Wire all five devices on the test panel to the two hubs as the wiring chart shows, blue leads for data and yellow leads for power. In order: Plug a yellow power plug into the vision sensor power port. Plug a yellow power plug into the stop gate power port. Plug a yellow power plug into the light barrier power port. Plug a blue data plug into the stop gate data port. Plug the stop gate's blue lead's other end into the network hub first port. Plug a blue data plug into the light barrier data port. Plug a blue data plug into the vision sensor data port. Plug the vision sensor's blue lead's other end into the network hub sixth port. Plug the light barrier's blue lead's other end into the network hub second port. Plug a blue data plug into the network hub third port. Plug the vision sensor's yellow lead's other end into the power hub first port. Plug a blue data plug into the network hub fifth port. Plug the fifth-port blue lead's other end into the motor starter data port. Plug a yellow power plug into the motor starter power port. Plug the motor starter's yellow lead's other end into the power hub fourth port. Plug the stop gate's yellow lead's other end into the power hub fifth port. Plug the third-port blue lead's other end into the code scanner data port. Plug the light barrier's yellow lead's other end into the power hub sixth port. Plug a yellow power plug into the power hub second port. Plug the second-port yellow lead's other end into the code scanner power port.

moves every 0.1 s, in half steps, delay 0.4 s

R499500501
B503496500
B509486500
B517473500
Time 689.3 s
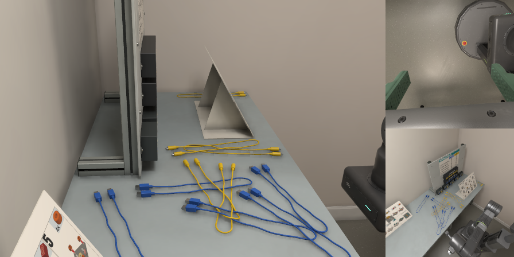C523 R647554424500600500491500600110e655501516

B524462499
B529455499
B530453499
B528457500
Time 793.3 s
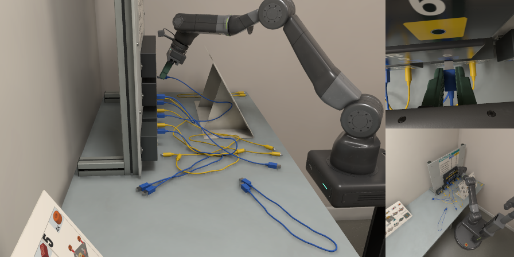C523 R465607627451587496491500600015e565534573

R497496497
R490496498
R483498497
R483498497
R487496495
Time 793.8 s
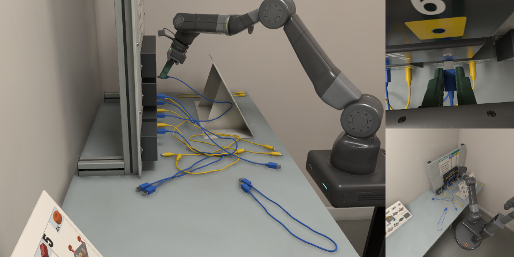C523 R465607627451587496491500600015e565534573

hold
R497496497
R501496499
hold
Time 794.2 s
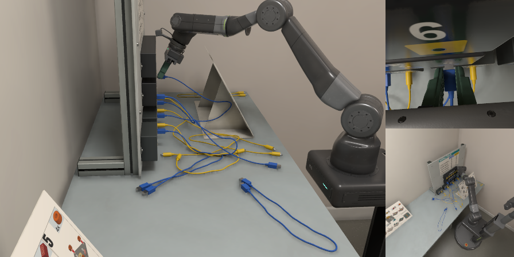C523 R463607627452588496491500600015e563536573

hold
R503496497500500500500
R503498497500500500510
hold
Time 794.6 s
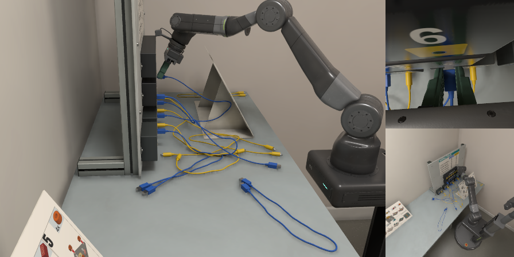C523 R463607627452588496491500600015e563536573

hold
hold
hold
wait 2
R508496500
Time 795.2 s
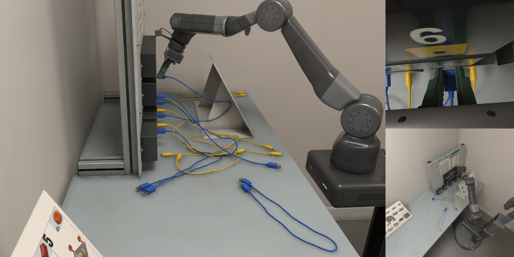C523 R463607627452588496491500600025e563536573

R513494499501500501475
R511494498
hold
hold
hold
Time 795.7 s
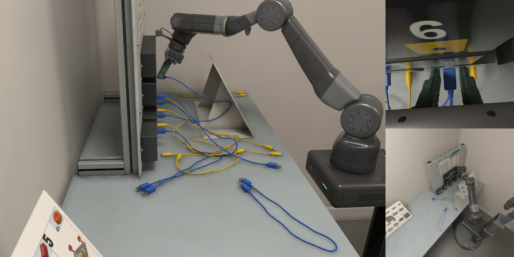C523 R464606627452587496491500600025e564535573

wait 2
R499500499
R494500497499500501500
R483500497498500504500
R475500496501500507500
R475500496501500507500
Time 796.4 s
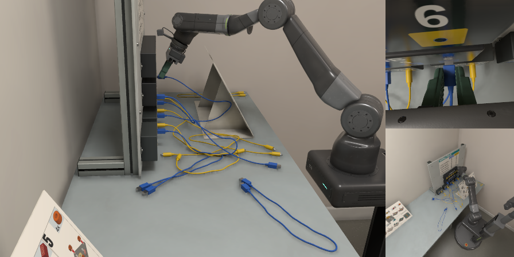C523 R464606627451587496492500600015e564535572

hold
R492500497500500503500
R500500497501500501500
R500500497
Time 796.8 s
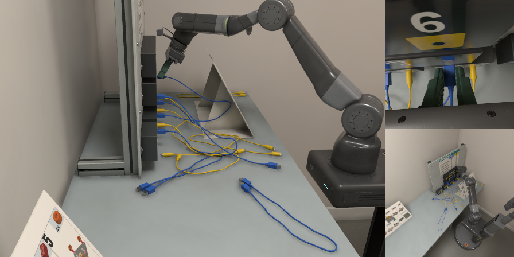C523 R463606627451587496491500600015e563536573

R500500497500500500500
hold
hold
R500498497
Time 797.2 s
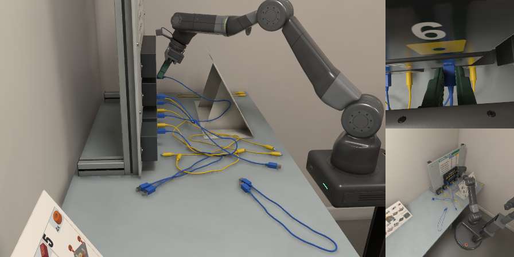C523 R463606627451587496491500600015e563535573

R502498496500500500512
hold
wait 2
R504492499
R513472499
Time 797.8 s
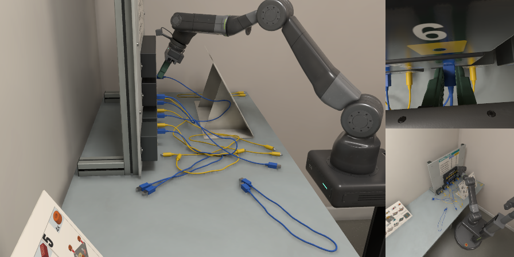C523 R463606627451587496491500600015e563535573

R523452495500496500500
R532450478500488497500
R538462456502478493500
R546474429502462490500
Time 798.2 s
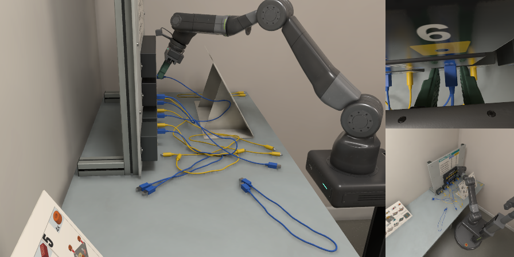C523 R463605627451587496491500600027e564534572

R552484413503452489500
R556490404505446487500
R554492400506444486500
R556496401507444488500
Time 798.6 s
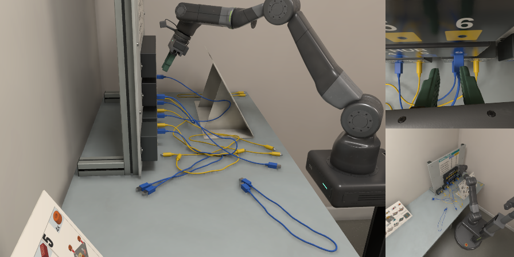C523 R469597622454588492483500598027e569529570

R556498404509444489500
R557498406507444490500
R558500407509444492500
R560504409510442493500
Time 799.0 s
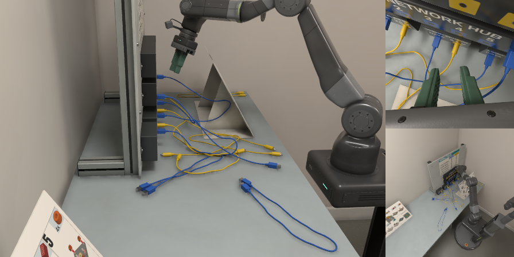C523 R481595600469593479443500582027e576520560

R560504411509442495500
R561508416507442496500
R562512420507444496500
R565518423506444497500
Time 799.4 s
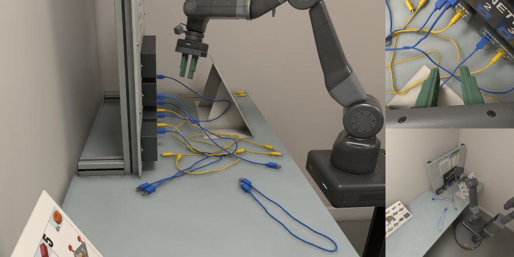C523 R494595581485596476414499551027e583514550

R568520426504442499500
R572524430503440500500
R573530432500442500500
R574534436497442500500
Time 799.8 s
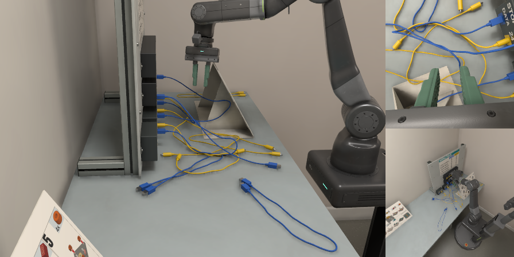C523 R506597563498598478401500511027e591509542

R576536440496442498500
R577540442493444496500
R577544445492446494500
R578548449492446491500
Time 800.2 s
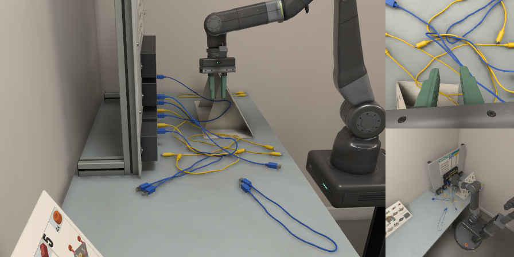C523 R521604548507598481406500467027e600506537

R581552452492446491500
R581556455492448488500
R578560457492452488500
R568572464493460487500
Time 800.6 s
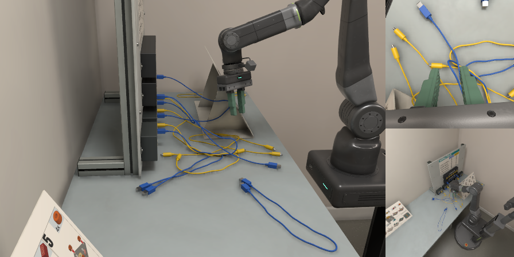C523 R538613535518597481428500431027e604504533

R555578474496470490500
R533572486497484494500
R516558493
R507532499499500501500
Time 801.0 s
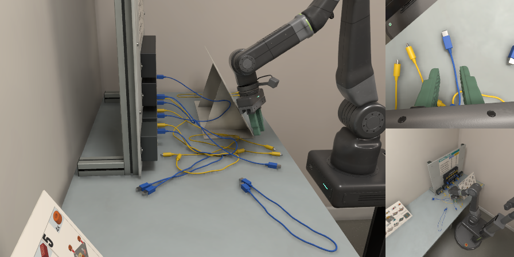C523 R555626526532594485458500409027e600506528

R504510499
hold
hold
hold
